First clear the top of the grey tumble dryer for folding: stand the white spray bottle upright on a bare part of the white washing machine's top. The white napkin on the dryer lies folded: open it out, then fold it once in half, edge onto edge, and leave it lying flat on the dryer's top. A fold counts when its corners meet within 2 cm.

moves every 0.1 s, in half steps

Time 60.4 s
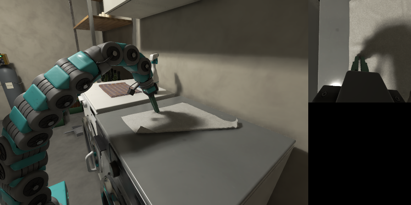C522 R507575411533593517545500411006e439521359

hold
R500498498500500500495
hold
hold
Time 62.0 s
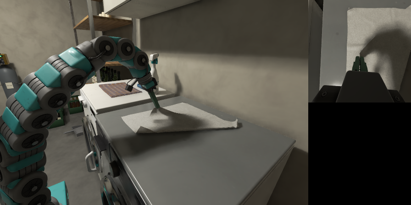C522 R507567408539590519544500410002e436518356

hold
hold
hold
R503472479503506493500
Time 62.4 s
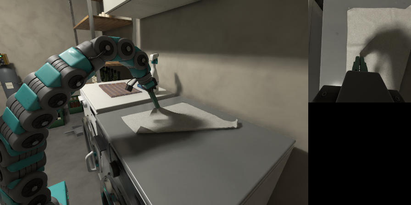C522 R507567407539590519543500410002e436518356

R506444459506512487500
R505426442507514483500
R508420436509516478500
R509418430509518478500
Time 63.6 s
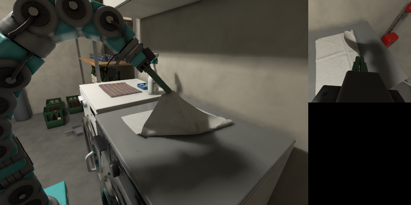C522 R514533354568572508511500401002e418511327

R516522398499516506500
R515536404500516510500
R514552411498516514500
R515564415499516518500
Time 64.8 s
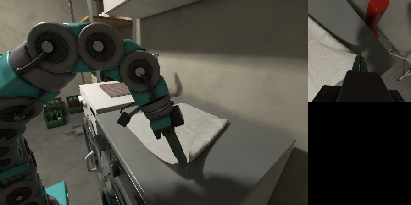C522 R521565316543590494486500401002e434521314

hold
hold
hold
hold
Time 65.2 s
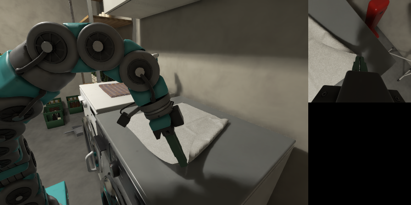C522 R521565316543590494486500401002e434521314

R498498502
hold
hold
hold
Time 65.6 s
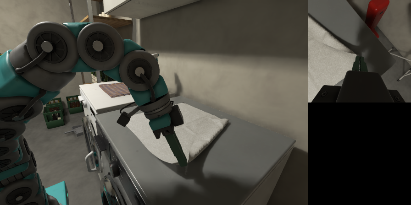C522 R520565317543590494486500401002e434521314

R501516496501502506500
R503532491502502510500
R502536489502504512500
R500530490502504510500
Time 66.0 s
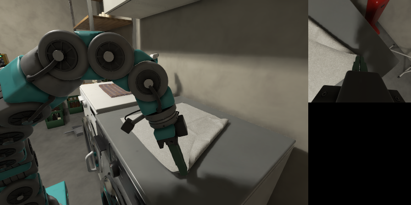C522 R521572315536593495484500401002e437523314

R501520494
hold
hold
hold
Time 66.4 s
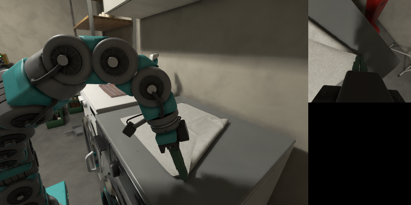C522 R521574314535593495484500401002e439524314

R500500500
hold
R498500500500500500514
R498498500
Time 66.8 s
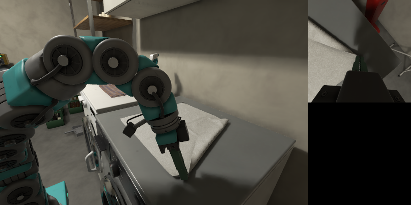C522 R521574314535593495484500401002e439524314

hold
hold
hold
hold
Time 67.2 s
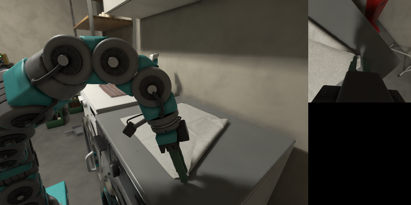C522 R521574314535593495484500401016e439524314

R499498496
R495498481
R493490469
R494466473500500498500
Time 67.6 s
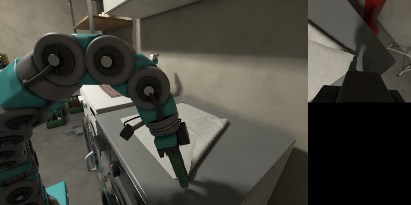C522 R520572310535593495484501401016e438524312

R500442488499498492500
R510440513495496483500
R520452537496494474500
R533474566499490478500
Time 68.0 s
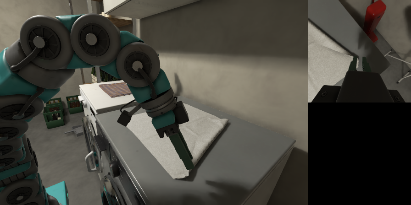C522 R524561314547588494488500401016e434520314

R542496588500486486503
R550504595500484490500
R548506598503484491500
R550506597502486489500
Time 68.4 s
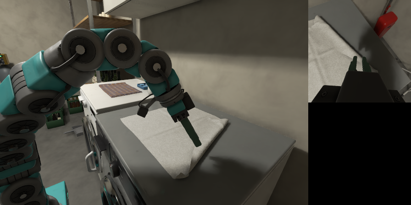C522 R535562335554584500499501400019e439521323

R550504597502486489500
R548504596502484489500
R548504596500484490500
R548504598500486490500
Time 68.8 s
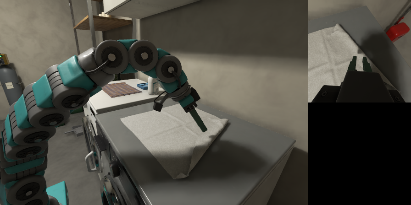C522 R546563356558581507510501400019e447523335

R548504598502486489500
R548506596502484489503
R548504596502484488500e537532567
R548504596500486490500
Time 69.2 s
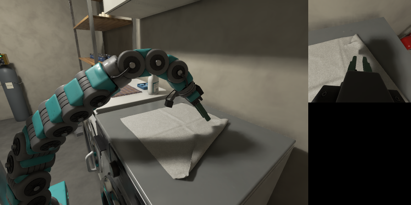C522 R556564377562577515521501402019e456529350

R545504592500486490500
R541504577500488490500
R529500554501492492500
R517500530
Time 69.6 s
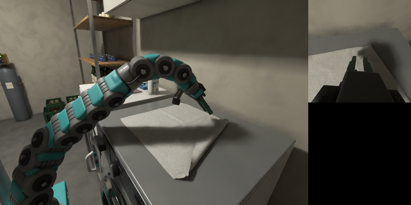C522 R564565392564574519529500404022e463536367

R506500509
hold
R500498498
hold
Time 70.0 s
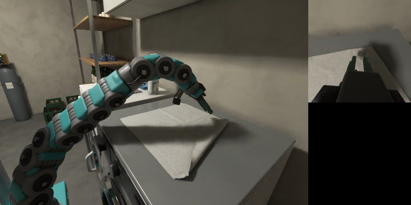C522 R564565393565574519529500404022e464537368

hold
hold
hold
hold
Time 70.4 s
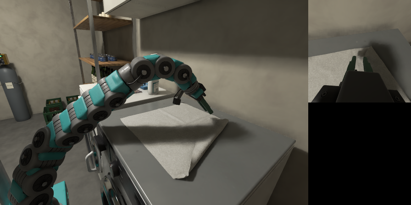C522 R564565393565574519529500404022e464537368

R499498496
hold
hold
R498498498
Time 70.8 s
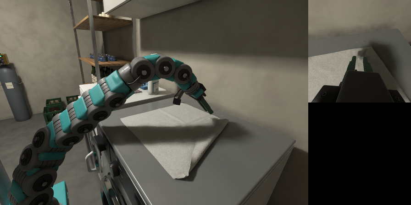C522 R564565393565574519529500404022e464537368

hold
hold
Re499488482
hold
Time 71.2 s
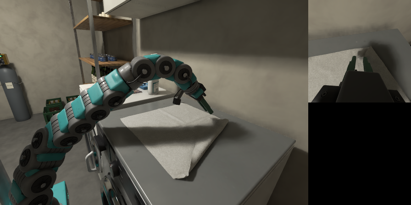C522 R565565392565574519528499404022e464536366

Re499484480
R498496500502498500500
Re499488484
R498496498
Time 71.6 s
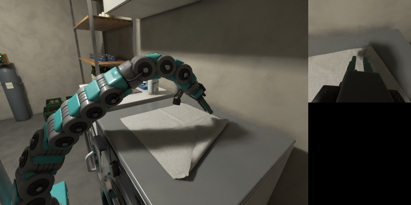C522 R564565393565574520529500404022e463533362

Re500490490
hold
hold
R498498500e499492494
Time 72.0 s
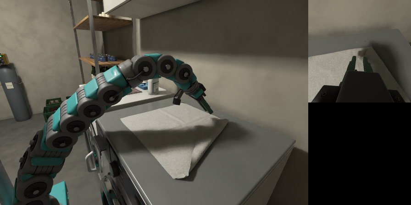C522 R564565393565573520529500404022e463531361

Re499490494
hold
R498498498
hold
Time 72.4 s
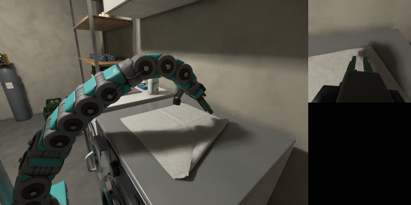C522 R564565393565573520529500404022e463530360

hold
R502516502
R507532505498498502500
R507534505
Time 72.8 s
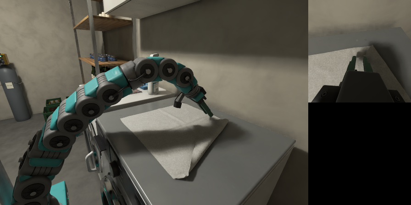C522 R565570393564574520530500405022e464531360

R505526503500498500500
R500512500
R500502498
hold
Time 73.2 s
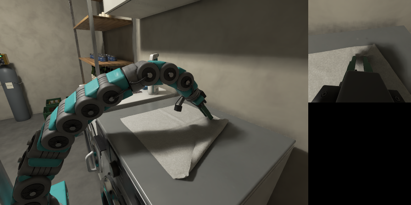C522 R566573394564574520531500405022e464532360

hold
hold
R498502498
R498506498
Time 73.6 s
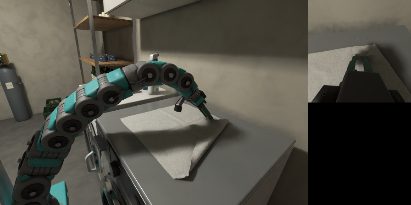C522 R566573394564574520531500405022e464532360

R500506498
R500508498
R498510500
R500498498
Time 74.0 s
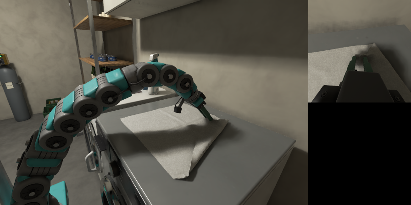C522 R566574394564574521531500405022e464532359

R500498500
hold
hold
hold
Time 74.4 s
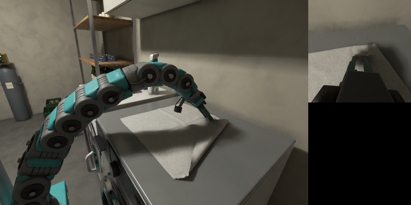C522 R566574394564574520531500405022e464532359

hold
R500498498500500500490
R500498498500500502490
R498500498500500502490
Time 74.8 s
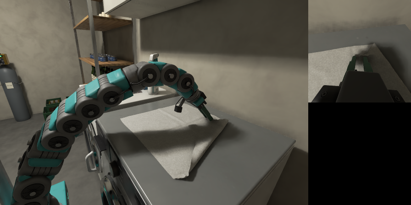C522 R566574394564574520531500405022e464532360

R498498498500500500500
hold
R500500498500500500503
R500498498500500500496
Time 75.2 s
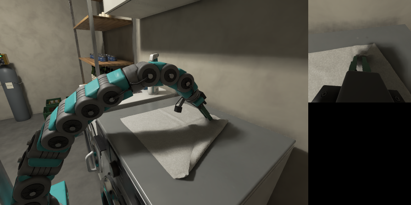C522 R566574394564574520531500405015e464532360

hold
hold
hold
R498498500500500500503
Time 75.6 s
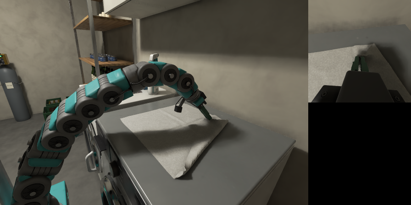C522 R566574394563575520531500405006e464532360

hold
R500498498500500500495
hold
hold
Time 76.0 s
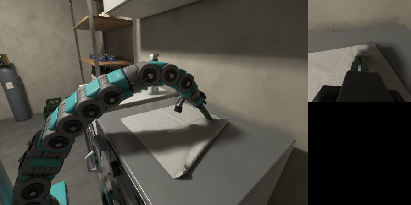C522 R566574394563575520531500405007e465532360

hold
hold
hold
hold
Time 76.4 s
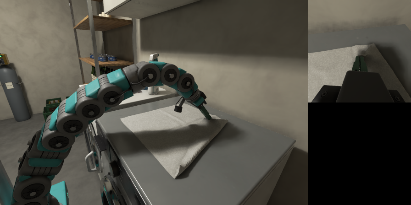C522 R566574394563575520531500405001e465532360

hold
hold
R503488493501500496500
R508476489503500493500
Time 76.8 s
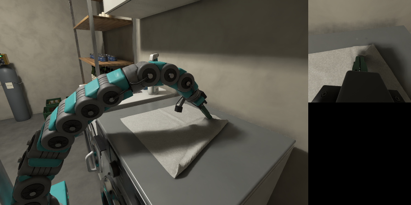C522 R567572393565573521531500405001e464532359

R510474488503500493500
R509480491501500494500
R505486493501500496500
hold
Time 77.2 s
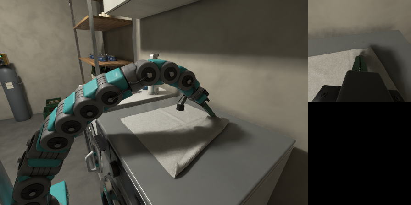C522 R568569391567571522531500405001e464531358

hold
hold
hold
R516482483503502491500
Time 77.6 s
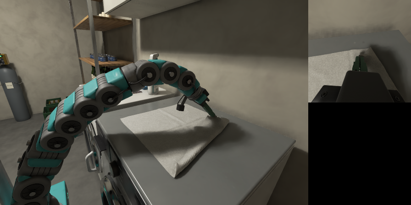C522 R568569391567571522531500405001e464531358

R531466467504504485500
R540464457506504485500
R545472454506504485500
R547480452504506485500
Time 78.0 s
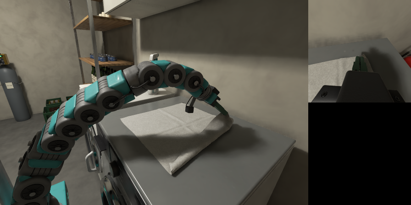C522 R577562383575563522528500404001e467533353

R547490454502506488500
R547504454502506489500
R547518454
R544528459501504496500
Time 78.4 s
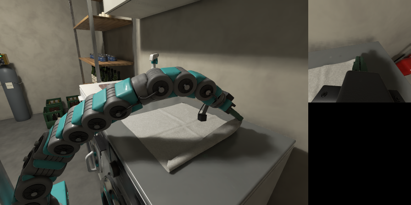C522 R589564372579557520524500403001e473538350

R541534463
R533532466499504496500
R526528472
R514518486
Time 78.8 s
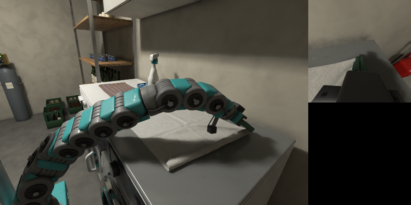C522 R595571366581556518522500403001e479544347

R503506495500500500500
hold
hold
R500498500
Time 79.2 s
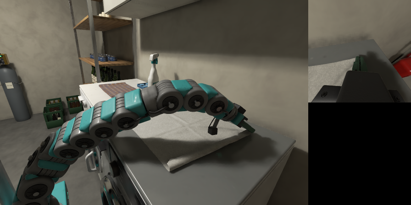C522 R596572365581556519523500403001e480545347

hold
hold
hold
R498498498500500500517
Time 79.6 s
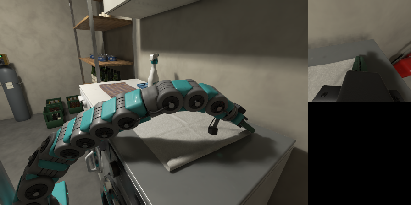C522 R596572365581556519523500403001e480545347

hold
hold
hold
hold
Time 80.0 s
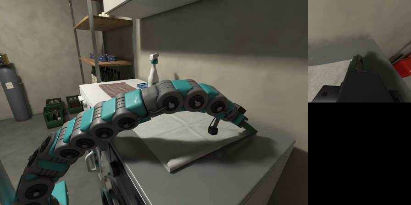C522 R596572365581556519523500403018e480545347

hold
R497494492
R495490479
R485476470
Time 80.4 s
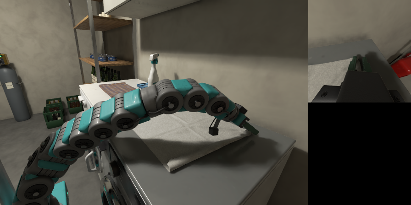C522 R595570362581556518522500403018e479544346

R469454471500502502500
R449448472499500506500
R428460469496496513500
R416478467495488517500
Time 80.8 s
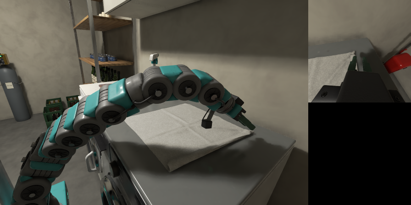C522 R583561356577561519524499403018e472536340

R409498466493478519500
R409506462491472520503
R409510462491472522500
R420510468493474521500
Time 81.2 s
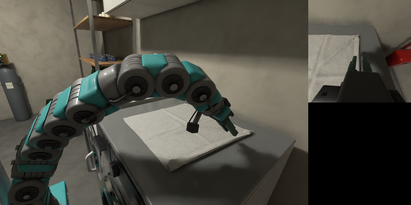C522 R566563349566571527540498408018e461530329

R435508476495478517500
R457506485496486513500
R478500491
hold
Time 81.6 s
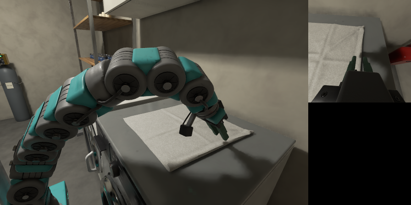C522 R556565345556576532550499413021e459529324

hold
hold
hold
hold
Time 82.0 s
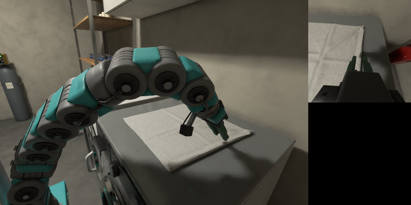C522 R556565345556577532550500413021e459529325

R496498501
R496498503
hold
hold
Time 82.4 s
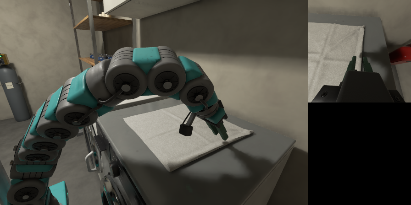C522 R556565345556577532550500413021e459529325

hold
R497516505497500507500
R495534509494502511500
R496540511494502511500
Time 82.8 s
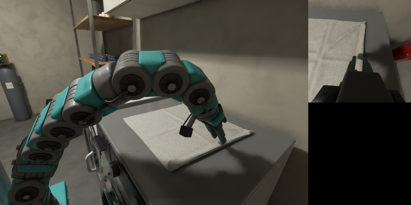C522 R556570347552581529549500413021e461530327

R493530507494502511500
R494514503
hold
hold
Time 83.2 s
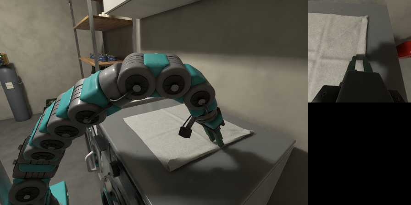C522 R556573348549583527548500412021e463530329

hold
R498500500
R498502500
R498504498
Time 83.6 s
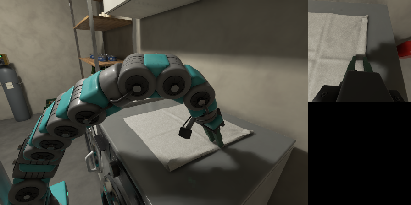C522 R555574348548583527548500412021e463530329

R498506498
R498506500
R498498500
hold
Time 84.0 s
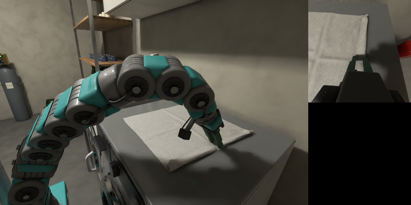C522 R555574348549583527548500412021e462530328

hold
hold
hold
hold
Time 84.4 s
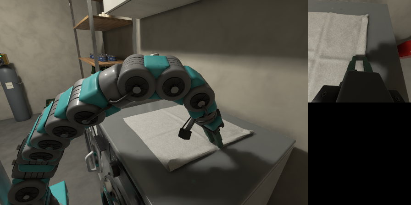C522 R555574348549583527548500412021e462530328

hold
R500498500500500500490
R500498500500500500490
R498500500500500500490
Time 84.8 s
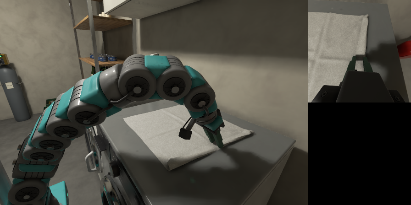C522 R556574348548583527548500412021e463531328

hold
R498498498500500500495
R500498498500500500503
hold
